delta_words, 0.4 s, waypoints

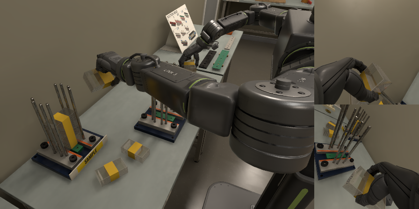R 161 489 943, 0 100 0, -100 0 -7, 50, tips 12 7 105, 20 70 105, 5 70 105, -9 36 47, -18 35 43. L -149 315 563, -49 78 40, 53 63 -57, 50, tips 13 -4 105, 20 -66 105, 5 -67 105, -9 -36 47, -18 -35 43. Base. Camera 691, 0 61 79, 100 -1 0

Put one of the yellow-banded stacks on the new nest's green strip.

R right 0 close 15t501522497i499489499m500488497r500500500l500499501 L right 15 down 18 near 20 tipnear 8 ccw 3 tipright 11 close 14t501478498i499513498m499508499r500500500l500500500 B500500500
